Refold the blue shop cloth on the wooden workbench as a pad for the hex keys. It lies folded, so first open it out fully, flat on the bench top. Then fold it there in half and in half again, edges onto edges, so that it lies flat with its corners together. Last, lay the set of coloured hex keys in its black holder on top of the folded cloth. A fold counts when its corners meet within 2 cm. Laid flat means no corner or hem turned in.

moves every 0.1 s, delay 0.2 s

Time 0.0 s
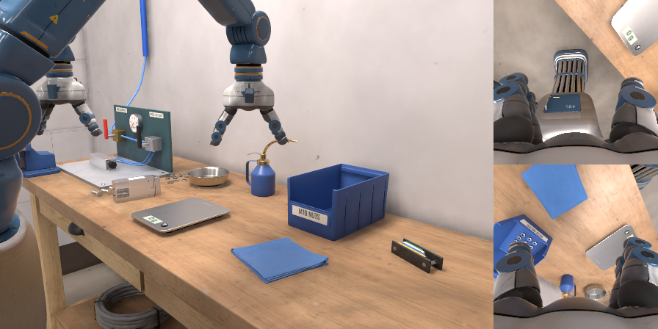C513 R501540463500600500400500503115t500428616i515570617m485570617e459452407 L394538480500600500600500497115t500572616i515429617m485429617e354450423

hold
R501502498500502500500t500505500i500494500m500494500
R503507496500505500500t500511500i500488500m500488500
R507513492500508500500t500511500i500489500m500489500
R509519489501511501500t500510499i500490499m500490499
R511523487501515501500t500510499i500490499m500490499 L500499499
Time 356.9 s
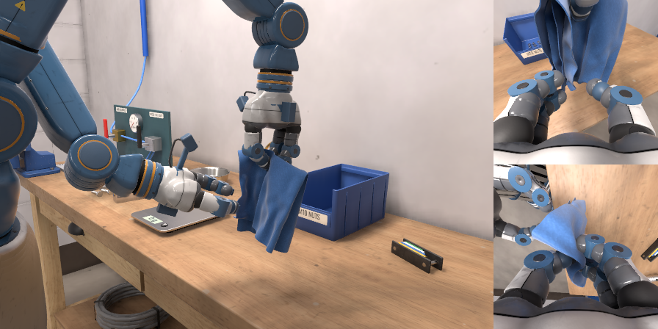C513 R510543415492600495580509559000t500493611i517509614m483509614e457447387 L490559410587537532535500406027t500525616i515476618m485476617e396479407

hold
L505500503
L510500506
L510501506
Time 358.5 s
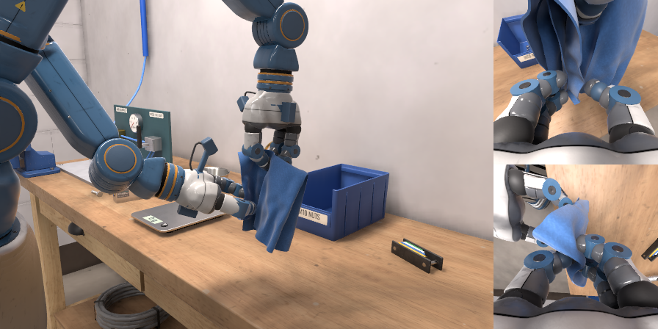C513 R510543416492600495580509559000t500493611i517509614m483509614e457447387 L498562415587537532535500406017t500521615i515481616m485480616e399485407

Lt500496500i500504500m500504500
Lt500497500i500501500m500502500
Lt500494497i500505498m500504498
Lt500498500i500502500m500502500
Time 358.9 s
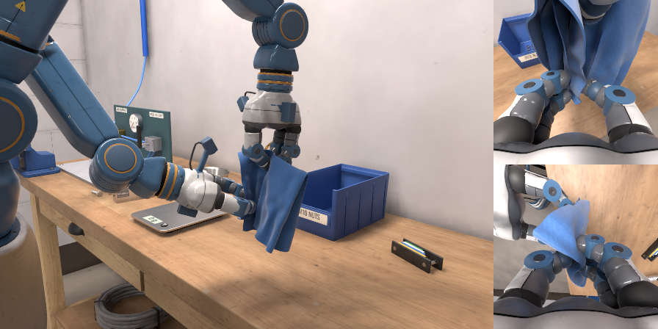C513 R510543416492600495580509559000t500493611i517509614m483509614e457447387 L498562415587537532535500406011t500518616i515484617m485484617e399485407

Lt500497499i500503499m500502499
Lt500494497i500505497m500505497
Lt500491494i500508495m500508495
Lt500493496i500506497m500506497
Lt500497498i500503499m500503499
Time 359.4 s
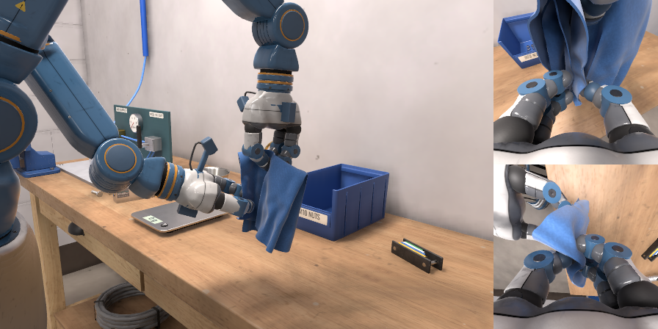C513 R510543416492600495580509559000t500493611i517509614m483509614e457447387 L498562415587537532535500406002t500512613i515488615m485488615e399485407

hold
Lt500500501
Lt500501501i500500501m500500501
Li500499501m500499501
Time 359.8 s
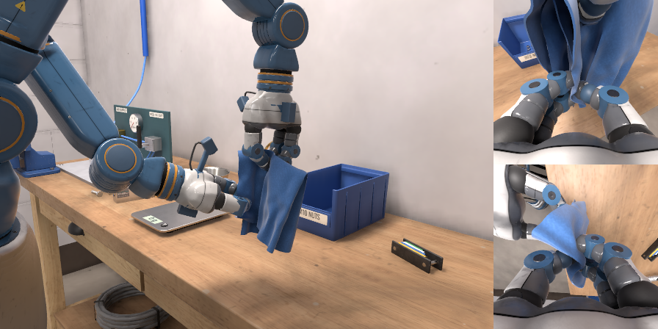C513 R510543416492600495580509559000t500493611i517509614m483509614e457447387 L498562415587537532535500406000t500509611i515491614m485491614e399485407

Lt500501501m500499501
Lt500502502i500499501m500498501
Lt500503502i500498501
Li500498501m500498501
Lt500502501i500498501m500498501
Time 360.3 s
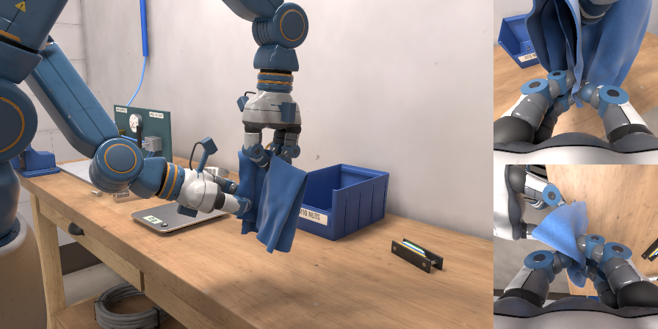C513 R510543416492600495580509559000t500493611i517509614m483509614e457447387 L498562415587537532535500406000t500511614i515490615m485489615e399485407

Lt500502501i500498501
Lt500502501m500498501
hold
Lm500499501
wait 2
L500502500501500498500
L499505500502500496500
L499506500502500495500
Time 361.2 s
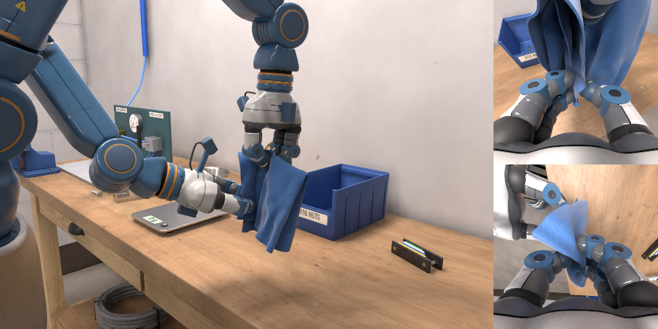C513 R510543416492600495580509559000t500493611i517509614m483509614e457447387 L498562415587537533535500406004t500514615i515488616m485487617e399485408

L500505499502500495500
L500505499502500494500
L500505499502501494500i500499501
L500505500501501495500
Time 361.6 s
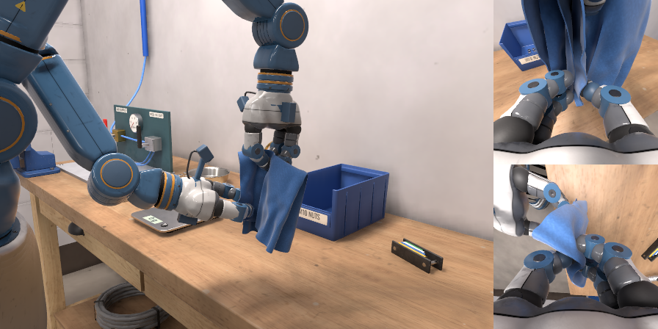C513 R510543416492600495580509559000t500493611i517509614m483509614e457447387 L498564415590529534535500406004t500514615i515488616m485487617e400490409

L499506500501500495500
L499506500502500495500t500501501
L500505499502500496500m500499500
L500502499501500497500
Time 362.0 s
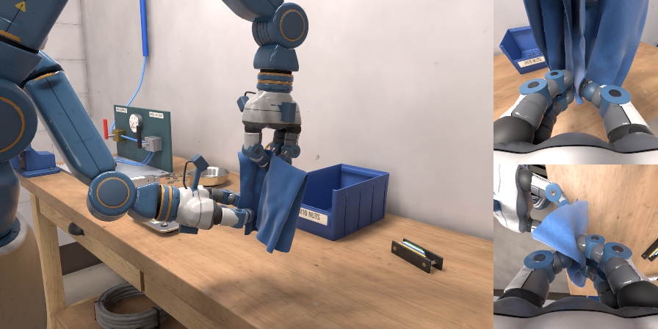C513 R510543416492600495580509559000t500493611i517509614m483509614e457447387 L497567415592521533534500406004t500514615i515487617m485487617e402495410

hold
hold
hold
hold
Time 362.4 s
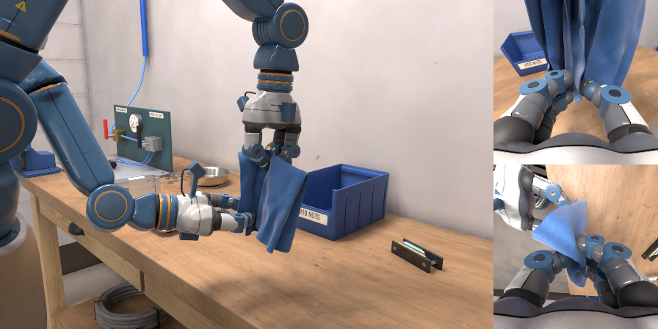C513 R510543416492600495580509559000t500493611i517509614m483509614e457447387 L497568415593517534534500406006t500515616i515487617m485486617e402497410

L500501500t500498499i500501499m500502500
L499502500t500495498i500504498m500504499
L499502500t500493496i500506497m500506497
L500502500
L500502500m500504498
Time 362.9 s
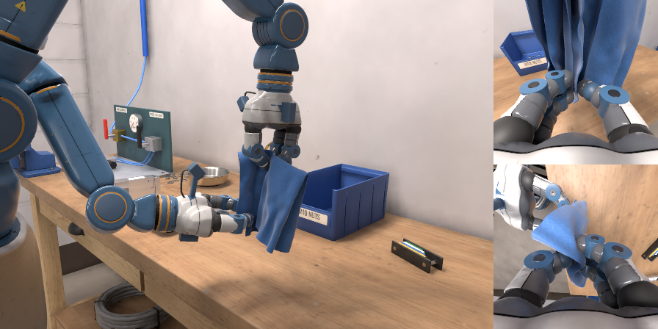C513 R510543416492600495580509559000t500493611i517509614m483509614e457447387 L497569415593518534534500406000t500511614i515490616m485489616e402497410

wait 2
L499500500
hold
L500500500
hold
